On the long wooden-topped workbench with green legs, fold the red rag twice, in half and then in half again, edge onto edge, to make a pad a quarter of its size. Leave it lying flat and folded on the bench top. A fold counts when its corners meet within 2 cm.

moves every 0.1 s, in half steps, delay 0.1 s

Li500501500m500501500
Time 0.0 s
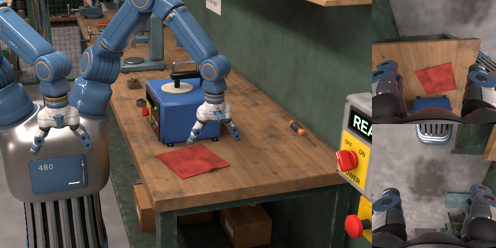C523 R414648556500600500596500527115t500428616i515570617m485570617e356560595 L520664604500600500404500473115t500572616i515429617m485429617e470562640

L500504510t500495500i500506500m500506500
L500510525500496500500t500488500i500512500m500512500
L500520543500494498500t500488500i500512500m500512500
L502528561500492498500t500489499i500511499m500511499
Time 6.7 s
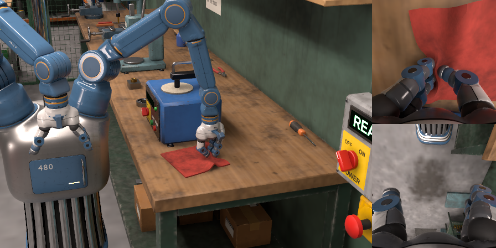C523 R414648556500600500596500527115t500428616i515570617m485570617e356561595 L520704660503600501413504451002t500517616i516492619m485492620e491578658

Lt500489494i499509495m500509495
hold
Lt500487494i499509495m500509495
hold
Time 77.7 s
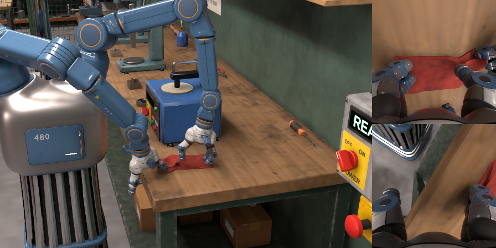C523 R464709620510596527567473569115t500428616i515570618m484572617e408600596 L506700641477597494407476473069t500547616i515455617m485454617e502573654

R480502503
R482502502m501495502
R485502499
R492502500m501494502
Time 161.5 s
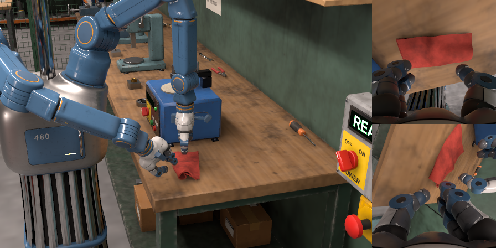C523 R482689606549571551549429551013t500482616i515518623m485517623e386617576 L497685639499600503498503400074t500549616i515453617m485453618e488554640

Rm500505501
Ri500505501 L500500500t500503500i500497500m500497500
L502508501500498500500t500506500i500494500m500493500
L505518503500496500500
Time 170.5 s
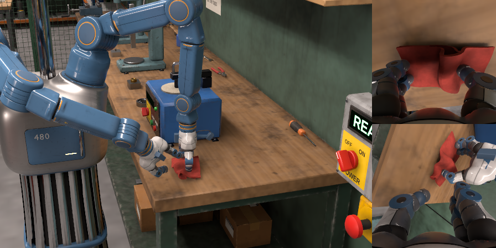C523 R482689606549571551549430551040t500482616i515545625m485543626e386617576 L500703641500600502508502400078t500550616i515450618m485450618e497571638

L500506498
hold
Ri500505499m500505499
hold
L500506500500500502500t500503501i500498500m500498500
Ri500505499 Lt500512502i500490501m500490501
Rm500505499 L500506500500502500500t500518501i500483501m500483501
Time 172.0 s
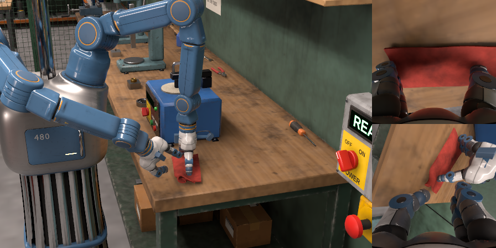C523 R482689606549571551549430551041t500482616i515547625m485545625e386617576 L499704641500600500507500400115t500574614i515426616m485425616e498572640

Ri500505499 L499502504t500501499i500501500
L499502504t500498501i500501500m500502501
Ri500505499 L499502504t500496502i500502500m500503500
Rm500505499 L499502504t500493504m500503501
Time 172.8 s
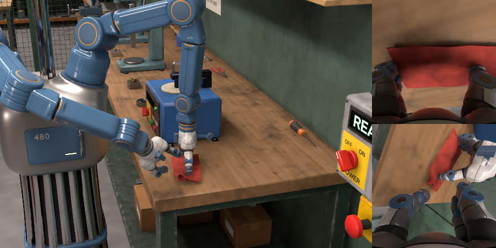C523 R482689606549571551549430551043t500482616i515550625m485546625e386617576 L499704642500600500507500400115t500570616i515428616m485429617e498572641

Ri500505499 L499504504i501502501m499502501
Ri500505499m500505499 Lt500492503
Ri500505499 Li501502501
Ri500505499 Lm500501501
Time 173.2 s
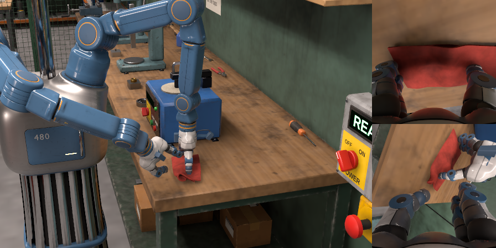C523 R482689606549571551549430551046t500482616i515554624m485547625e386617576 L499703642500600499507499400115t500567617i515429617m485430617e499572642

Ri500505499m500505499 L499498504i500501501
Ri500505499m500505499 L499488504
Ri500505498 L499478502
Rm500505499 L500472500m500499500
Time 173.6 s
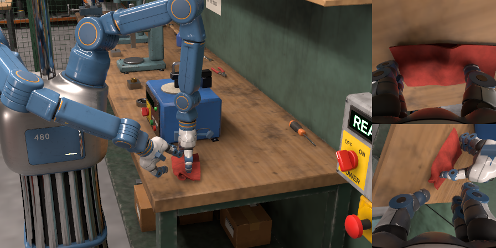C523 R482689606549571551549430551048t500482616i515559623m485547625e386617576 L499701643500600500507500400110t500563619i515430618m485431618e498569642

Ri500504498 L500476500t500505499i500499500
Ri500504498m500505499 Lt500509497
Ri500504498 Lt500509497
Rm500505499 Lt500506497
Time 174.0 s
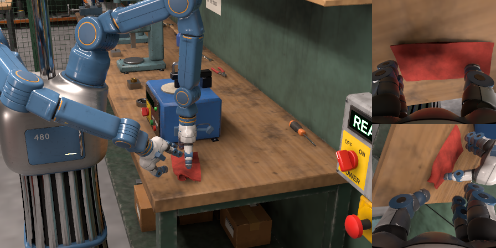C523 R482689606549571551549430551050t500482616i515562621m485548625e386617576 L499698643500600501507501400115t500569617i515429617m485429618e496566642

Ri500501499
Ri500499500m500505499 L500498498t500497500i500506500m500506500
Ri500498500m500505499 L498496492t500490500i500512500m500511500
Ri500498500m500505499 L499492486t500488500m500511500
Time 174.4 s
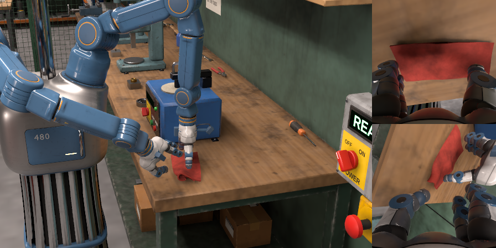C523 R482689606549571551549430551051t500482616i515563620m485549625e386617576 L499698642500600501507501400111t500568617i515434619m485435618e496566641

Ri500498500m500505499 L497490478t500490499i500509499m500509499
Ri500497500m500505499 L497490478t500490499i500509499m500509499
Ri500497500m500505499 L500492482t500490499i500510499m500510499
Ri500497500m500505499 L500494490t500489500i500511500m500511500
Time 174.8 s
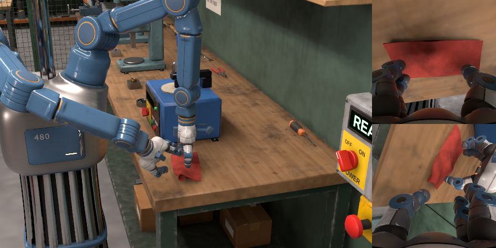C523 R482689606549571551549430551051t500482616i515559620m485553624e386617576 L499696637500600501507501400087t500555616i515446617m485446618e494564638

Ri500497500m500505499 Lt500488500i500512500m500512500
Ri500497500m500505499 Lt500488500i500512500m500512500
Ri500497500m500505499 L500500500t500498500i500502500m500502500
Ri500497500m500505499 Lt500493499i500506499m500506499
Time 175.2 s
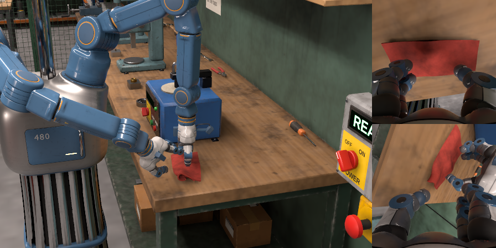C523 R482689606549571551549430551052t500482616i515556620m485558623e386617576 L499695637500600501507501400064t500544616i515457617m485457618e494564638

Ri500497500m500505499 Lt500497500i500504500m500504500
Ri500497500m500504498 Lt500495499
Ri500497499m500505498 Lt500489498i500509499m500509499
Ri500497499 L499502504t500498500i500502500m500502500
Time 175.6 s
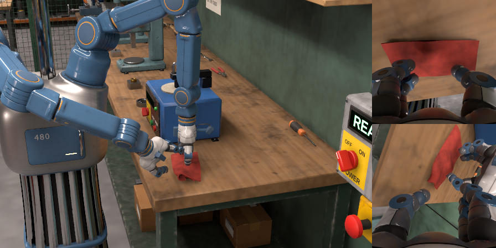C523 R482689606549571551549430551052t500482616i515553620m485561622e386617576 L499695637500600501507501400055t500539615i515461617m485461617e494564638

Ri500497499m500504498 L499506506t500501501
Ri500497499m500504498 L498514509m500498500
Ri500496499 L498520511i500498500
Ri500496499m500500499 L498524511
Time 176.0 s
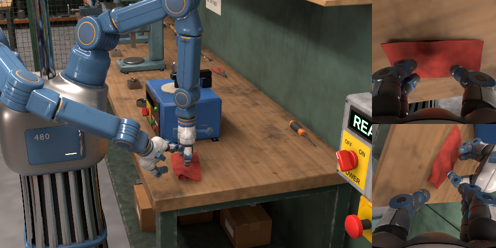C523 R482689606549571551549430551053t500482616i515549619m485566620e386617576 L499698638500600501507501400054t500539616i515462617m485462617e495567638

Ri500496499 L499526506t500501500
Ri500496499m500497500 L500524500
Rm500496501 L500518500
Rm500495501 L500510500
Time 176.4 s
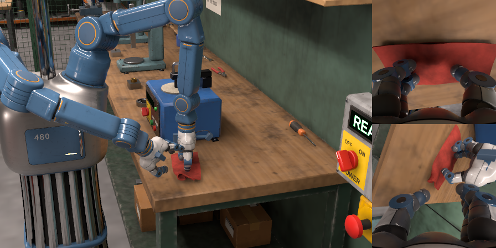C523 R482689606549571551549430551049t500482616i515545618m485563620e386617576 L499703639500600501507501400056t500540616i515461617m485462617e497571638

Rm500495501
hold
Rm500497500 Lm500499501
Rm500497500 Li500500501m500500501
Rm500497500 Lt500495500i500506500m500506500
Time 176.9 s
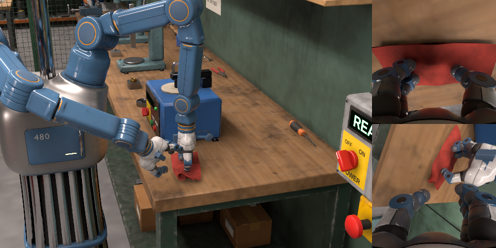C523 R482689606549571551549430551046t500482616i515544618m485558620e386617576 L499703639500600500507500400056t500540616i515461617m485462617e497572638

Rm500497500 Li500510500m500505500
Rm500497500 Li500508500m500505500
Rm500497500 Lt500495500i500505500m500505500
Rm500497500 Lt500495500i500505500m500505500
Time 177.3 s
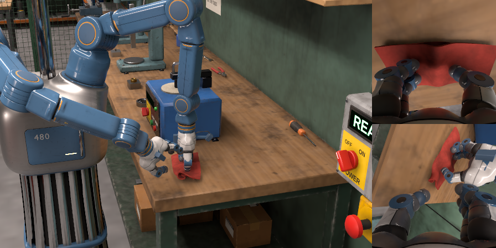C523 R482689606549571551549430551045t500482616i515544618m485555620e386617576 L499703639500600500507500400047t500536616i515468617m485466617e497572638

Lt500495500m500505500
Rm500497500 Lt500495500
Rm500498499 Lt500494499i500505499m500505499
Rm500498499 Lt500489496i500509497m500509497
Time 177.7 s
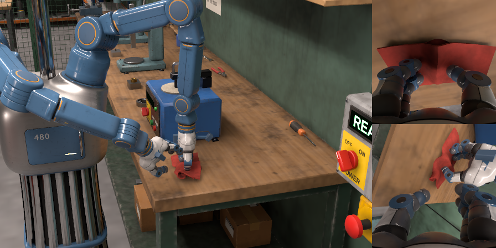C523 R482689606549571551549430551043t500482616i515544618m485552620e386617576 L499703639500600500507500400038t500532616i515471617m485471617e497571638

Rm500498499 Lt500487495i500511496m500510496
Rm500497499 Lt500491497i500508498m500507498
Rm500497499 Lt500497500i500503500m500503500
Rm500497499 Lt500501501i500500501m500500501
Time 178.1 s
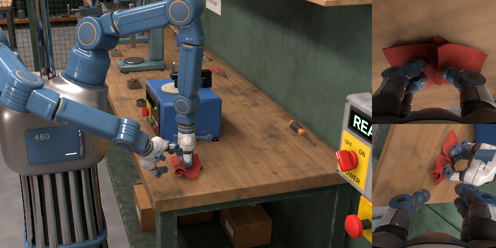C523 R482689606549571551549430551042t500482616i515544618m485549619e386617576 L499704639500600501507501400021t500522612i515479615m485478615e497572638

Rm500497499 L500502500t500503502
Rm500497499 Li500499501m500498501
Rm500497499 Lt500503502i500498501
Lt500504502m500497502
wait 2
Rm500499500 Li500498501
Lt500504502i500497502m500497502
Lt500512503i500488503m500488503
Lt500527503i500476504m500476503
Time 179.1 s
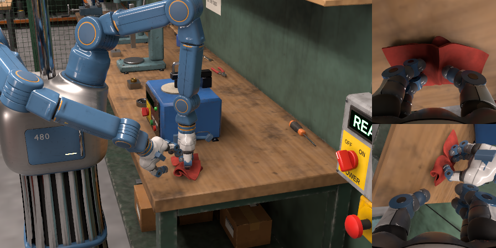C523 R482689606549571551549430551039t500482616i515544618m485544618e386617576 L499703639500600501507501400028t500526615i515476617m485476617e497572638

Lt500533502i500465502m500465501
Lt500532499i500467499m500467499
Lt500529495i500468495m500470495
L499508502t500525494i500472493m500474494
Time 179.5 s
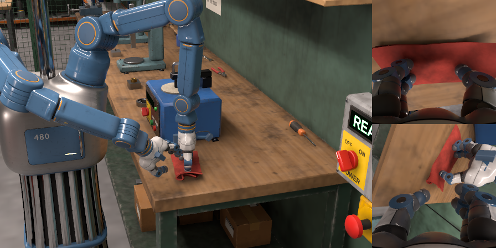C523 R482689606549571551549430551039t500482616i515544618m485544618e386617576 L499703639500600501507501400076t500550618i515452619m485451619e497571638

Lt500525493i500473493m500474493
Lt500519494i500479493m500481494
Lt500512495i500485494
Lt500500501i500499500m500500501
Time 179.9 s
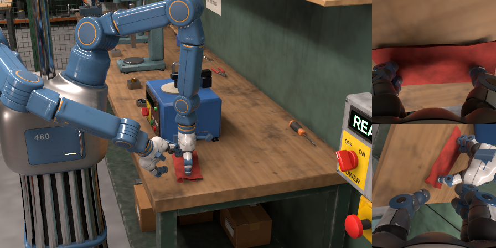C523 R482689606549571551549430551039t500482616i515544618m485544618e386617576 L499704639500600501507501400115t500574612i515427613m485427613e497572638

Lt500487505i500512505m500512505
Lt500479507i500519507m500519506
Lt500474506i500523506m500522505
Lt500477503i500519503m500518503
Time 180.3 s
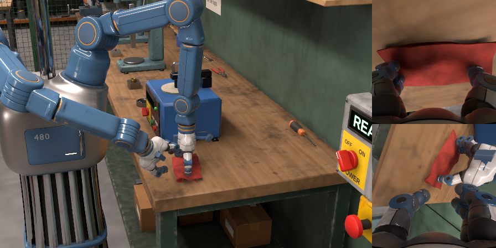C523 R482689606549571551549430551039t500482616i515544618m485544618e386617576 L499703639500600500507500400100t500562616i515439618m485440618e497572638

Lt500484502i500513502m500511502
Lt500491500i500507500m500506500
Lt500496499i500503499
Lt500499499i500501499m500500499
hold
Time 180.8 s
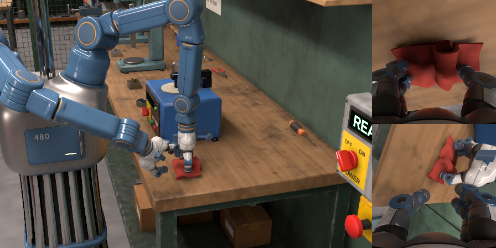C523 R482689606549571551549430551039t500482616i515544618m485544618e386617576 L499703639500600500507500400080t500552616i515449618m485449618e497571639

Lm500500499
hold
Lt500499500
hold
hold
L499506502t500500499
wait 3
Lt500499501
hold
hold
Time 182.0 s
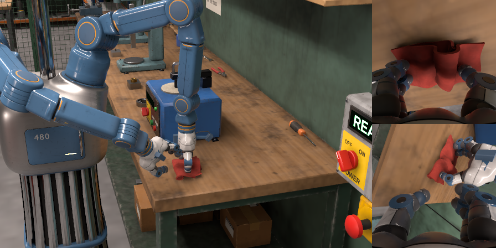C523 R482689606549571551549430551039t500482616i515544618m485544618e386617576 L499703639500600500507500400081t500553616i515449618m485449618e497572638

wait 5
Lt500505502i500495501m500495501
Lt500514502i500489501m500486501
Lt500519499i500483500m500484500
Lm500483498
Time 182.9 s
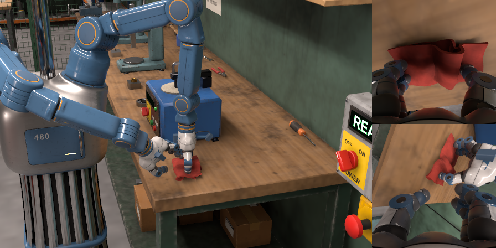C523 R482689606549571551549430551039t500482616i515544618m485544618e386617576 L499703639500600500507500400101t500563618i515441619m485439619e497571639

Lt500510496i500489498m500488497
Lt500506497i500490497m500491497
Lt500504498i500492497m500494498
L499504502i500494498
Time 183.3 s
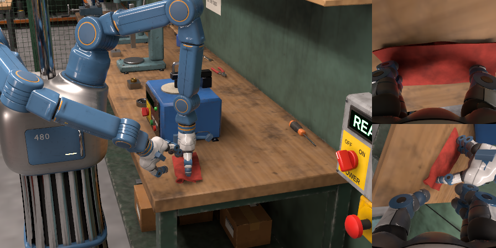C523 R482689606549571551549430551039t500482616i515544618m485544618e386617576 L499704639500600500507500400115t500573614i515427616m485427616e497572638

Lt500501499
L499502502t500499500m500501500
Lt500497501i500501500m500502501
Lt500495503i500502501m500503502
L499502502t500493504i501503502
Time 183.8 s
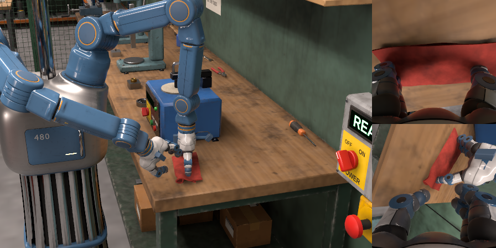C523 R482689606549571551549430551039t500482616i515544618m485544618e386617576 L499704639500600500507500400115t500574614i515425616m485426616e497572638

L499502504t500491505m500503502
Lt500490505i500504502m500504502
L499504504502500501500t500490504
Lt500491503i500504501m500504501
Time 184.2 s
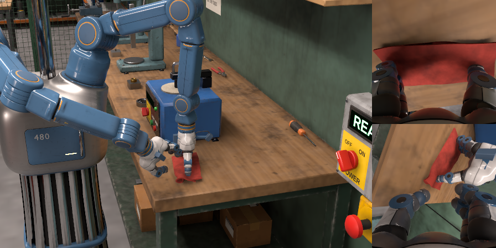C523 R482689606549571551549430551039t500482616i515544618m485544618e386617576 L499703639500600500507500400115t500569617i515428617m485429618e497572639

hold
L499506506i500503500
hold
hold
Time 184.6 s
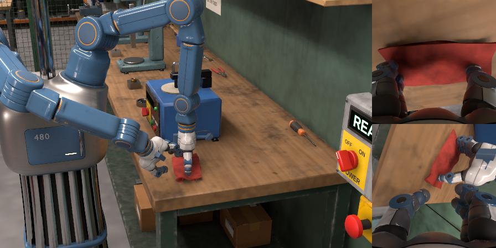C523 R482689606549571551549430551039t500482616i515544618m485544618e386617576 L499703639500600500507500400113t500567617i515431617m485431618e498571640

Lm501499500
Li500500501m501499499
R490498500500502500500
R472494503 L499506502
R450490504500504500500 L498506500504502501500m500499500
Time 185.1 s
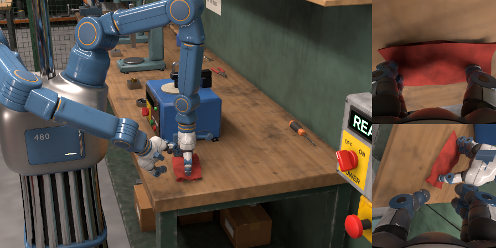C523 R479688606549571550550430551039t500482616i515544618m485544618e383615574 L499703639500600499507500400114t500566617i515430617m485430617e498571640

R430488506500506500500 L497506497
R424488508502508500500 L497506495504504501500
R430488508502508500500 L498506490t500496502
R445490509500506500500 L497508486504506501500
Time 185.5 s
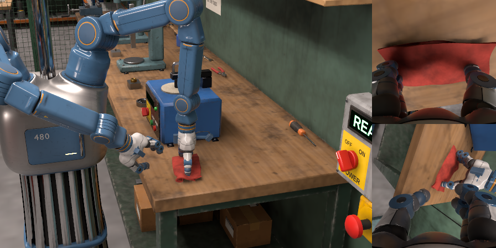C523 R464685608553570547552429548039t500482616i515544618m485544618e372606567 L499703638500600500505500400112t500563618i515430617m485429617e497571638

R460494512500506502500 L498508484504508499500
R472498513 L498508484504508501500
R477498514500504500500 L497508480504510501500t500499500
R478498511 L498508476504512501500i499500500
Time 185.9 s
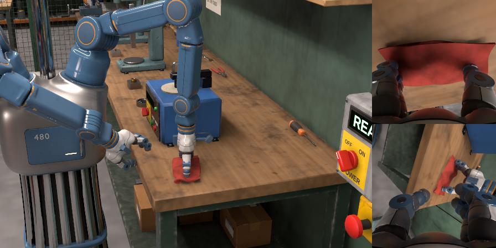C523 R456685610554571545554429545039t500482616i515544618m485544618e369599565 L499703634500600500499500400110t500562619i515430618m485429617e496571635

R480496511500502500500 L498508476504514501500
R482498512500502500500 L497508472504514501500t500501500
R483498514500504500500 L497508470504512501500
R484498512 L498508466504512499500
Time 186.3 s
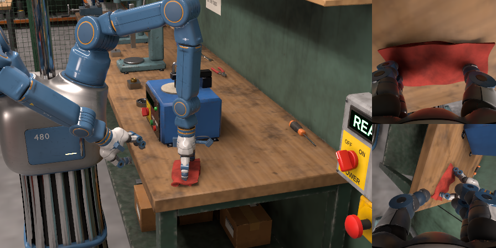C523 R452684613556571544555429544039t500482616i515544618m485544618e369594566 L498703628500600500490500400112t500563619i515429617m485429617e494571631

R486498510500502502500 L498508464504512499500t500499500
R488498511500504502500 L497508462504514501500t500499500i500501500
R490500511500504500500 L499508461504514501500i501501500
R492500510 L499508459504512499500
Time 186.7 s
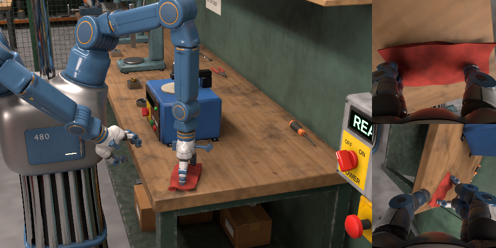C523 R449684616556571542556429543039t500482616i515544618m485544618e371589567 L498703620500600500481500402112t500563619i515430617m485429617e491572626

R494500508500502500500 L498508455504512499500
R495500505500504500500 L497508460504510499500
R499500504 L498508467504508499500t500499500
L499508480504506499500
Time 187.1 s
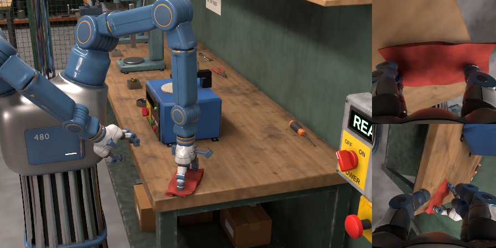C523 R448684617557571541557429542039t500482616i515544618m485544618e373587568 L498703612500600500473500404112t500563618i515430617m485429617e488573621

Lt500498501
R500500500 Lt500497502
Li500500501
Lt500498501
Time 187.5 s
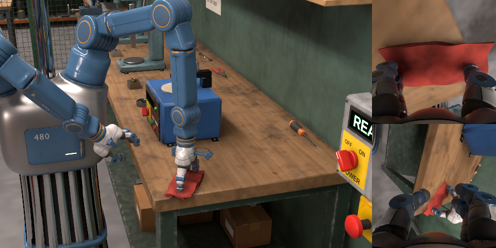C523 R448684617557571541557429542039t500482616i515544618m485544618e373587568 L498703611500600499472499404111t500562619i515429617m485429617e488573621

L498500500t500499500
L500488500t500500499
L500478500t500501499
L498472500i500501500
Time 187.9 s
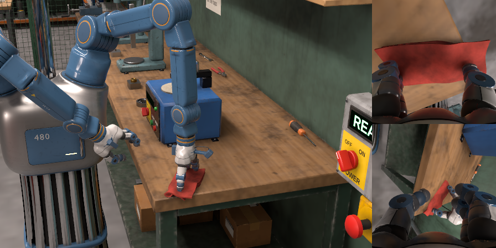C523 R448684617557571541557429542039t500482616i515544618m485544618e373587568 L498700611500600501472501404110t500562619i515429618m485429617e486570620

L499478502t500507498
Lt500509497
L500498500i500499499
Lt500505498
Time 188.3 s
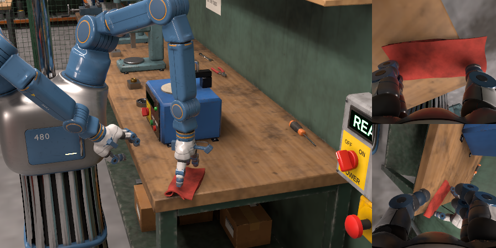C523 R448684617557571541557429542039t500482616i515544618m485544618e373587568 L498698611500600501472501404115t500569617i515430618m485429617e485567620

Lt500502499m500501500
L499492496504500499500t500496500i500506500m500506500
L498482490510500498500t500488500i500511500m500512500
L493472479518500496500i500511500m500512500e448484453
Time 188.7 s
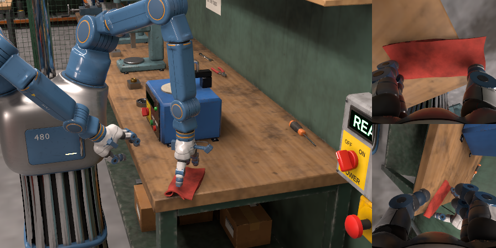C523 R448684617557571541557429542039t500482616i515544618m485544618e373587568 L498696610501600505472505404110t500567617i515435618m485435618e482566617

L489464470527500494500t500490499i500510499m500511499e428484439
L487466464533500490500t500490499i500510499m500511499
L489480462535500490500t500489500i500511500m500511500
L488492460535500490500t500494500i500501500m500501500
